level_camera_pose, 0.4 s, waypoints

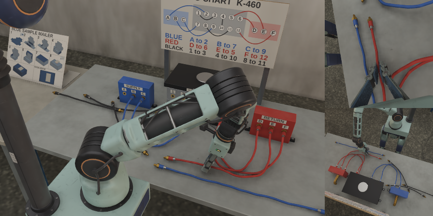R 172 904 809, -25 96 9, 33 0 94, 6. Base. Camera 1782, 0 61 80, 100 0 0
R543726452475596509533500594006 B500500500

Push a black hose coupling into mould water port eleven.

R543726452475596509533500594031
